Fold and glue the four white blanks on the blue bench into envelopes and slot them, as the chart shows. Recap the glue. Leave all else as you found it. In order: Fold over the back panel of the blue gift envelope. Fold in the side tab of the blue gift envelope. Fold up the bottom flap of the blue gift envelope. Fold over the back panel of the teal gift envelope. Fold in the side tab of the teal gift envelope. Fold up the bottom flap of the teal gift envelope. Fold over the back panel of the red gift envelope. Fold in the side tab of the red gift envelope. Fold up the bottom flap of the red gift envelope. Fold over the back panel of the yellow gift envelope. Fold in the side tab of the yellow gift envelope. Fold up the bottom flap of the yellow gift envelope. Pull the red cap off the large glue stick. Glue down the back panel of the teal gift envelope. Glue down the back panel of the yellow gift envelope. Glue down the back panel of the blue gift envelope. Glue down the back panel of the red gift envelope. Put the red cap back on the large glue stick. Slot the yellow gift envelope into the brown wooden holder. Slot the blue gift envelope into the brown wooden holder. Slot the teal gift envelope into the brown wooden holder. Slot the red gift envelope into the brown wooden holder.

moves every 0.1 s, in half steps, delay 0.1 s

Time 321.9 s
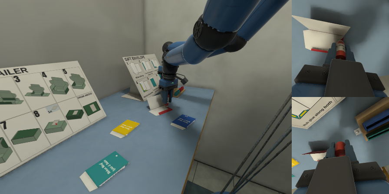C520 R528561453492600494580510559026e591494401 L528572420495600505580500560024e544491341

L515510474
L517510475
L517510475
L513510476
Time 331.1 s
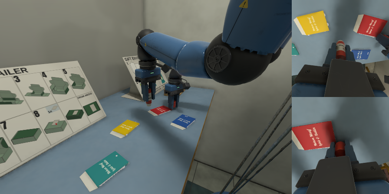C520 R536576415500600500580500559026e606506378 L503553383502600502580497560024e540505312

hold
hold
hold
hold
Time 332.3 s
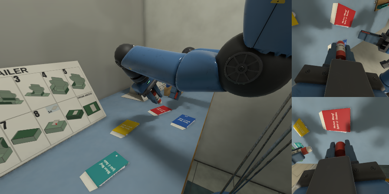C520 R534562409463587468567549556026e616508376 L513553384548576543558435550024e540507302

R494480477464494542500 L524496503539492456500
R494480477464494542500 L524492501538494458500
R498478477462494540500 L524490501540494461500
R500478480462494540500 L522492500540494459500
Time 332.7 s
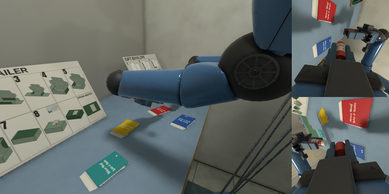C520 R533558403440555443541583537026e619508376 L519551385566537566527407525024e540507299

R500476480460494539500 L521492498540494459500
R500476478460494539500 L517492497538494462500
R498476477462494538500 L509496498523496478500
R496478477465494534500 L502498498507498493500
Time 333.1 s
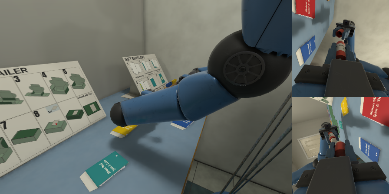C520 R532553398431516429512599511026e616507382 L522550384568501573501400501024e536506301

R487484471475496522500
R478490463488498510500
R482496474
R494498491500500502500
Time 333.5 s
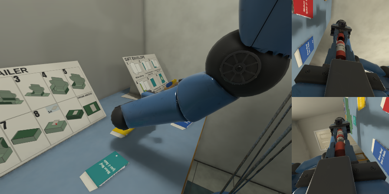C520 R529550392432500427501600500026e613506384 L522550384568501574500400501024e536506301

hold
hold
hold
hold
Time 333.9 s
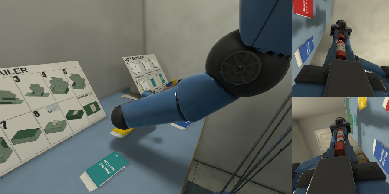C520 R529550392432500427500600500026e613506384 L522550384568501574501400501024e536506301

hold
L502500500
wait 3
R498500498
R495500495
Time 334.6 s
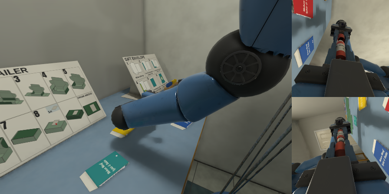C520 R529550392432500427500600500026e613506384 L522550384568501574501400501024e536506301

R488500488
R483500483
R481498480
R481498480
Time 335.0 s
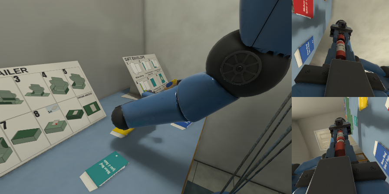C520 R526550389432500427500600500026e612506383 L522550384568501574501400501024e536506301

R485498485
R488498490
R492498490
R490498490 L506500501500502500500
